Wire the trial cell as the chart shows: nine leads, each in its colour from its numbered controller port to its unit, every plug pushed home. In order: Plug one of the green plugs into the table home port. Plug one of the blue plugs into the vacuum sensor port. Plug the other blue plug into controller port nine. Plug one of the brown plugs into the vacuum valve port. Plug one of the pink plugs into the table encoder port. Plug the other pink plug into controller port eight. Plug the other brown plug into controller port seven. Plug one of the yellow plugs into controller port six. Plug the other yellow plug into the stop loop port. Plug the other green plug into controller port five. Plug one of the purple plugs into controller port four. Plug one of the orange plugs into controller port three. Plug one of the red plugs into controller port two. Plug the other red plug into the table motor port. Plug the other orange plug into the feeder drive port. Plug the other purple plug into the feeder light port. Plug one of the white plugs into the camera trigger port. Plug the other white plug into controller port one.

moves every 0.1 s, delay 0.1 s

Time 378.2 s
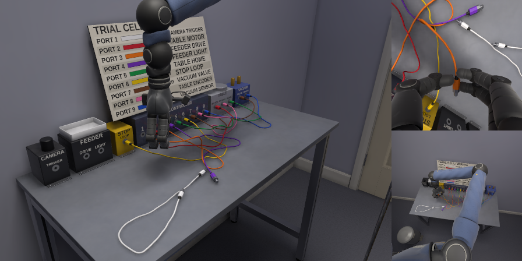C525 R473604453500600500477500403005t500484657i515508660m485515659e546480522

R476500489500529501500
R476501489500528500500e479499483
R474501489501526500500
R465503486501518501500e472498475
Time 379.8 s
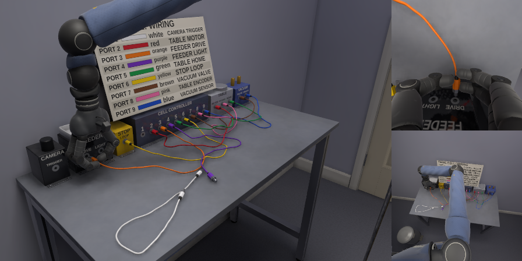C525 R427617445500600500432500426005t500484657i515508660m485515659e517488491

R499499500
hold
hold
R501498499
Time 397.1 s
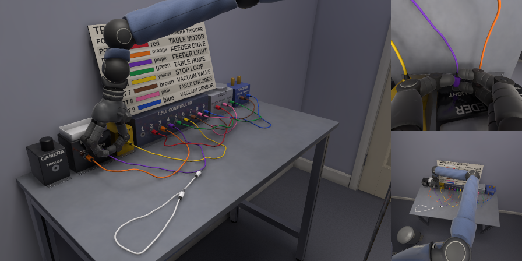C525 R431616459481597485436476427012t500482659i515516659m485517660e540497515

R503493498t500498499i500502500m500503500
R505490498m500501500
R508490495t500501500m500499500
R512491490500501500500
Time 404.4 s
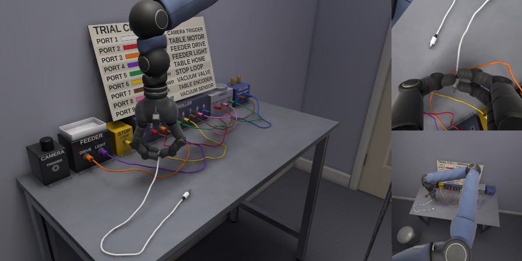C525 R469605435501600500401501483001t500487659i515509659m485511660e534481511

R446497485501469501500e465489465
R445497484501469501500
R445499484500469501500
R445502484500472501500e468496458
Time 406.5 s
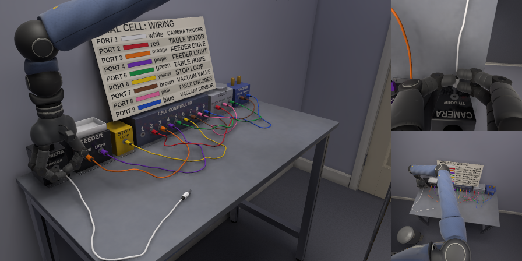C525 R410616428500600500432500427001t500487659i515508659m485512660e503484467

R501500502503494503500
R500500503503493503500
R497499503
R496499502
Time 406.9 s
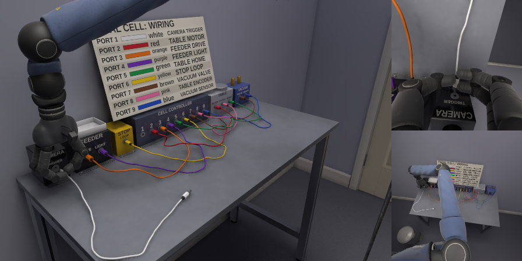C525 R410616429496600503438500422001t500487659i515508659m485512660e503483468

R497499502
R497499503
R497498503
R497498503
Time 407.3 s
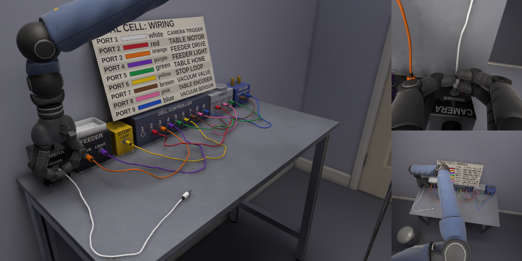C525 R408616431497600503438500422001t500487659i515508659m485512660e503484467

R496499504
R495499505
R494498506
R493498507t500517489i500488493
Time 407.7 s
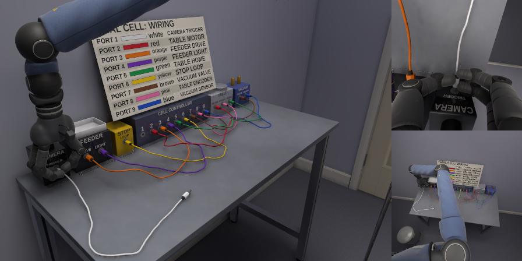C525 R407616431497600503438500422001t500487659i515508659m485512660e502485466

R494498506
R493498507
R500499499
R501499499
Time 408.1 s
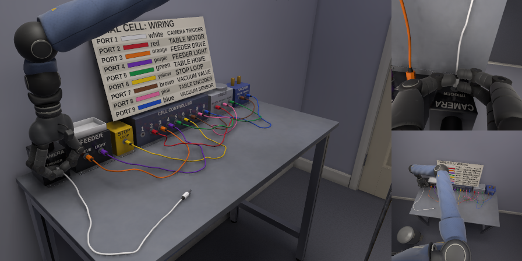C525 R406616432497600503438500422001t500487659i515509659m485511660e502485466

hold
hold
hold
hold
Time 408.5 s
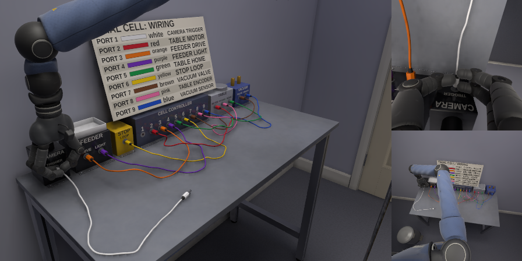C525 R406616432496600503438500422001t500487659i515509659m485512660e502485466

R501499500
hold
R501499499
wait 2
R501498499t500515490i500489494m500486493
Rt500506495i500498497m500495496
R501498499t500495500i500508500m500505499
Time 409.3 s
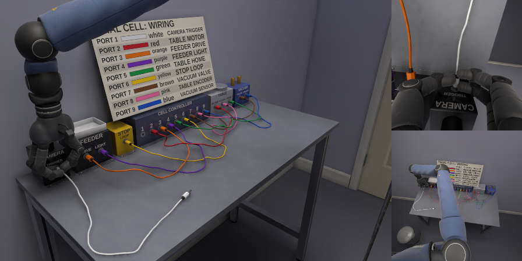C525 R406616432496600503438500422001t500487659i515509659m485512660e503484466

Rt500492501i500511501m500508500
Rt500491501i500511501m500509500
R502497498t500494500i500506501m500506500
R503493497t500498499m500502500
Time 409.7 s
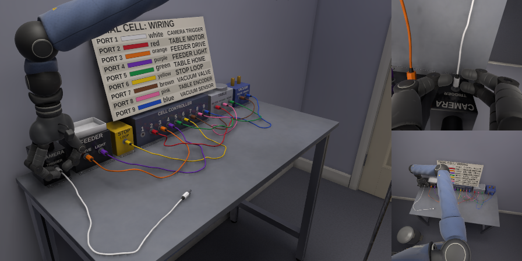C525 R407616432496600503438500422020t500478659i515520660m485520660e503484467

R504489496
R507489494t500501500
R512492490500501500500
R519491487500503500500
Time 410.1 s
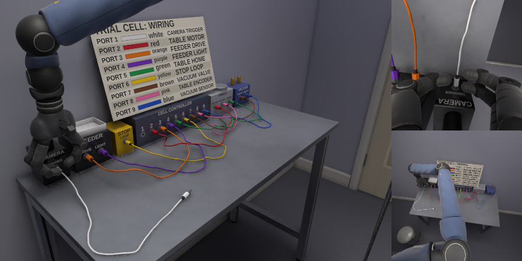C525 R410612430496600503437500422020t500478658i515520660m485520660e504482470

R527488486500506500500
R531487493500511499500e509495518
R533490499499516499500e511498522
R536494504499520499500e515503526
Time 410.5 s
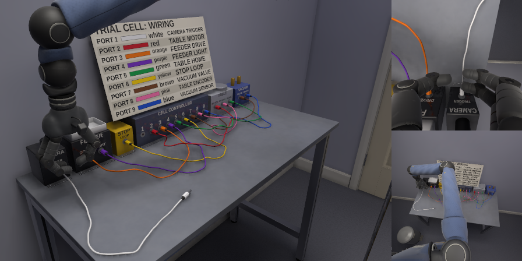C525 R422608427496600504425500433019t500479659i515520660m485520660e509479479

R541497505499523499500e518507529
R548499500499524499500e520510530
R555500495499524499500e521512530
R557499492498525499500e523510530
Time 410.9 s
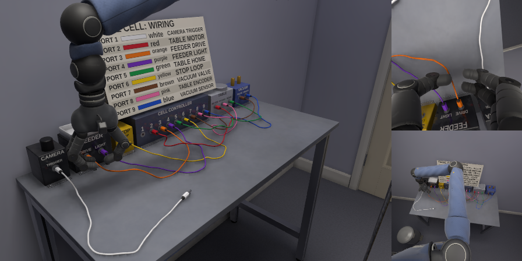C525 R443607428498600503407499464019t500479659i515520660m485520660e518481494

R557499492498524499500e517496523
R557499492499524499500
R558500492499524499500e518503520
R558502493498523499500e520507521
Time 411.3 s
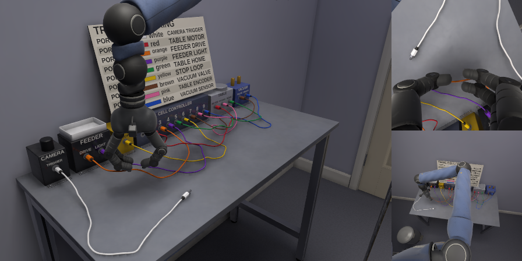C525 R469607425499600502400499501019t500479659i515520660m485520660e527481504

R554503493498521499500e520511520
R550507493499518499500e518514518
R542507494499513499500
R531509495499508499500
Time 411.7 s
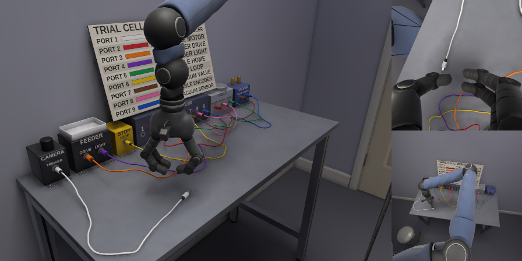C525 R490610423499600500404499528019t500479659i515520660m485520660e535485512

R520508496500504499500e510520507
R510506498500502499500e507520503
R505504498
hold
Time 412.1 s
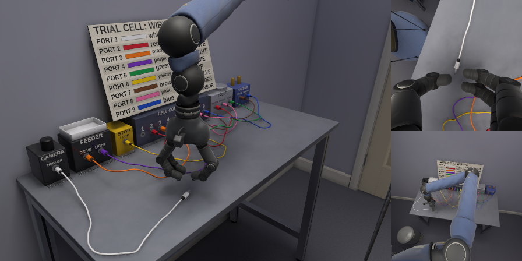C525 R496613422500600500405500532019t500479659i515520660m485520660e538492514

hold
hold
R498508492501497500500
R495517487501494500500
R495520488500495500500
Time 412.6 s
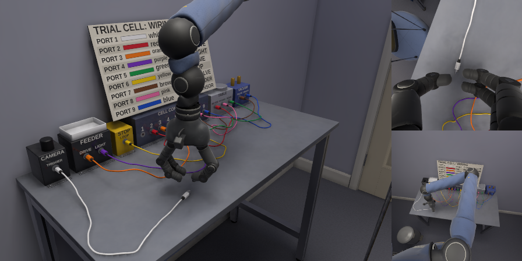C525 R495616420500600500404500529019t500479659i515520660m485520660e535495511

R496518492500497500500
R499516496
R501512498
R501507499
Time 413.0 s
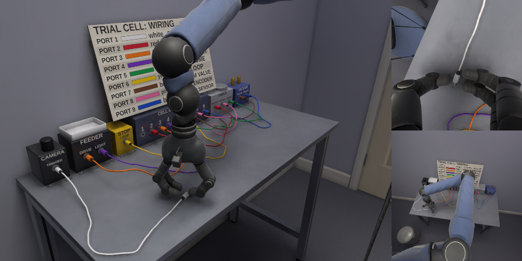C525 R494624417500600501403500525019t500479659i515520660m485520660e534500508

R500504499
hold
R501500498
hold
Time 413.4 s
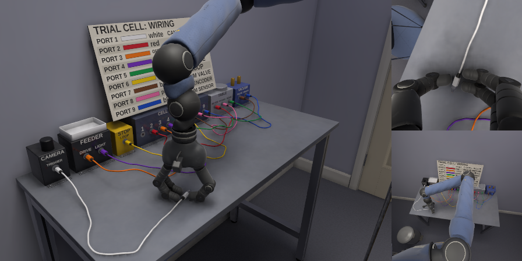C525 R494626417500600500403500525019t500479659i515520660m485520660e534501508

hold
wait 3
R500500500
hold
hold
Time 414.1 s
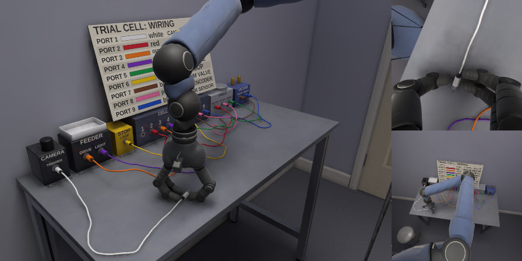C525 R494626417500600500403500525019t500479658i515520660m485520660e534501508

hold
R499500499500501500500t500504500i500495500m500495500
R498499499500502500500
R499499499500502500500m500495500
Rt500503500i500495500m500495500
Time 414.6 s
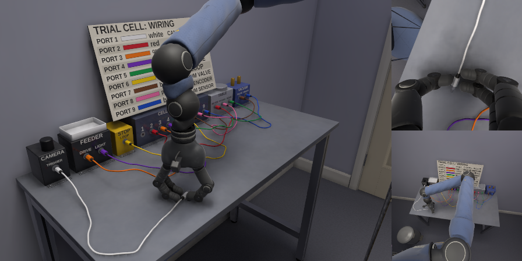C525 R493626417500600500404500527011t500482658i515516660m485516660e534501508

Rt500503500m500495500
Rt500503500i500495500m500495500
Rt500498500i500495500m500501500
Ri500495500m500501500
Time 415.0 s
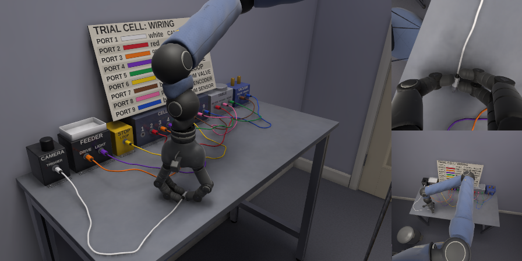C525 R493626417500600500404500527007t500483659i515512660m485513660e534501508

Rt500506497i500496497m500495497
R501499498t500514493i500492494m500489494
R501498498t500518490i500489492m500485492
R500496499i500488493
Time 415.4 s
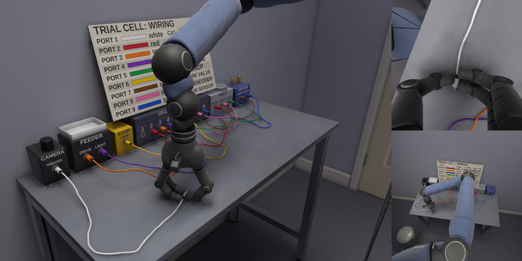C525 R493626417500600500404500527003t500486658i515510659m485512659e534501508

R500494500i500489494m500487493e500494501
R501492500t500512493i500490495m500488494
R501487501t500510494i500492496m500490495
R500482504t500508496i500494497m500492497
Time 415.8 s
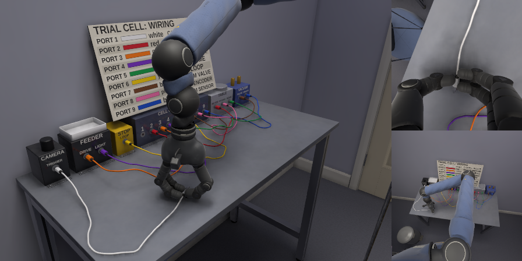C525 R493623418500600500404500527002t500486658i515510659m485511660e534498509

R499477511500498500500t500507497i500495498
R499476519500494500500t500508496
R498478529501485500500
R496480536501475500500t500509495i500493497m500491496e521478520
